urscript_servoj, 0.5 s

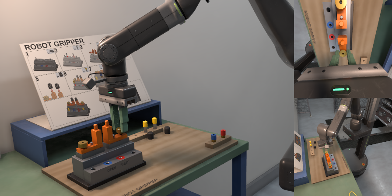R joints -32 47 71 0 62 133, 580 254 986, 0 0 -100, 98 -19 0, 24. Torso joints 515. Base. Camera -28 998 1308, 55 -80 -25, -83 -55 -6
servoj([-0.5657, 0.8231, 1.2391, 0.0012, 1.0836, 2.3270])
rq_move(199)
set_torso([0.515])
set_base([0.000, 0.000, 0.0000])

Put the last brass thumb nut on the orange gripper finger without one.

servoj([-0.5623, 0.8256, 1.2363, 0.0043, 1.0824, 2.8751])
rq_move(255)
set_base([0.000, 0.000, -0.0002])
